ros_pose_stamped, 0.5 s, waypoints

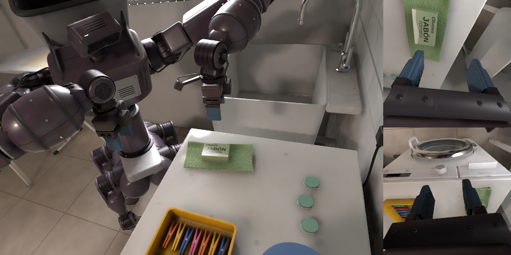R 488 -23 163, 1 0 -100, -80 60 0, 50. L 512 272 161, -1 0 -100, -81 59 1, 74. Camera 1078 18 608, -74 22 -63, 40 91 -15
right_pose: {position: {x: 0.4880, y: -0.0227, z: 0.1634}, orientation: {x: -0.447, y: 0.895, z: 0.000, w: 0.004}}
right_gripper: {position: 0.0501}
left_pose: {position: {x: 0.5119, y: 0.2719, z: 0.1610}, orientation: {x: 0.452, y: -0.892, z: -0.001, w: 0.004}}
left_gripper: {position: 0.0741}

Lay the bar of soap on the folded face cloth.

finished: true
